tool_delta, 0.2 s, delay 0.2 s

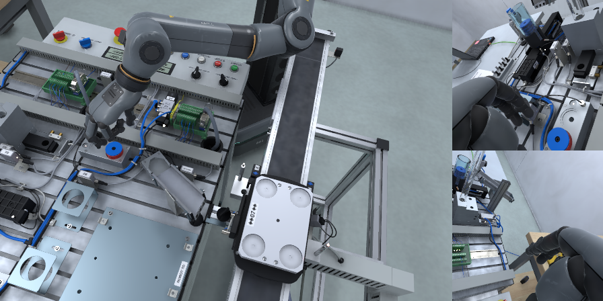R -337 380 815, 0 100 0, -87 0 -49, 96, tips 17 -13 122, 29 106 124, 6 107 125, -18 107 121. L -199 598 407, 0 100 0, 76 0 65, 55, tips 16 -11 124, 27 -82 125, 6 -83 125, -13 -41 67. Camera 1514, 7 85 52, 100 -8 0

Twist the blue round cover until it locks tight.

R500500500 L494514476499500488514t500509500i501491500m500491500r500501500
